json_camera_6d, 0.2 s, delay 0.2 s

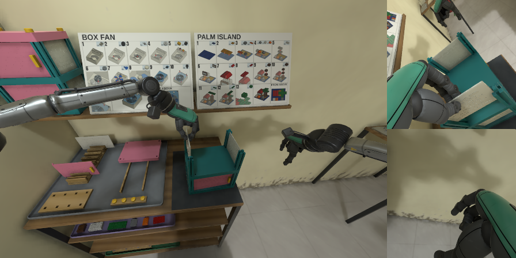R 387 111 569, -7 77 63, 29 -59 76, 44, tips 15 6 125, 15 87 125, 6 43 75, -10 40 66, -21 39 60. L -21 29 499, 2 77 63, -99 12 -12, 0, tips 15 -39 124, 24 -53 126, 6 -54 124, -11 -43 56, -22 -42 51. Base. Head -6 36. Camera 1427, 0 -79 -61
{"right": {"position": [0.387, 0.111, 0.569], "rotation": [-0.955, -0.233, 0.183, 0.288, -0.588, 0.756], "gripper": 0.044, "thumb": [0.015, 0.006, 0.125], "index": [0.015, 0.087, 0.125], "middle": [0.006, 0.043, 0.075], "ring": [-0.010, 0.040, 0.066], "little": [-0.021, 0.039, 0.060]}, "left": {"position": [-0.021, 0.029, 0.499], "rotation": [0.170, 0.620, -0.766, -0.985, 0.122, -0.119], "gripper": 0.000, "thumb": [0.015, -0.039, 0.124], "index": [0.024, -0.053, 0.126], "middle": [0.006, -0.054, 0.124], "ring": [-0.011, -0.043, 0.056], "little": [-0.022, -0.042, 0.051]}, "base": [0.000, 0.000, 0.000], "head": [-0.106, 0.629]}

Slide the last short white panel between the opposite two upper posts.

{"right": {"position": [0.387, 0.111, 0.569], "rotation": [-0.955, -0.233, 0.183, 0.288, -0.588, 0.756], "gripper": 0.044, "thumb": [0.015, 0.006, 0.125], "index": [0.015, 0.087, 0.125], "middle": [0.006, 0.043, 0.075], "ring": [-0.010, 0.041, 0.066], "little": [-0.021, 0.039, 0.060]}, "left": {"position": [-0.021, 0.037, 0.505], "rotation": [0.170, 0.621, -0.765, -0.985, 0.122, -0.119], "gripper": 0.000, "thumb": [0.017, -0.052, 0.120], "index": [0.022, -0.046, 0.123], "middle": [0.006, -0.049, 0.123], "ring": [-0.011, -0.043, 0.056], "little": [-0.021, -0.041, 0.051]}, "base": [0.000, 0.000, 0.000], "head": [-0.106, 0.628]}
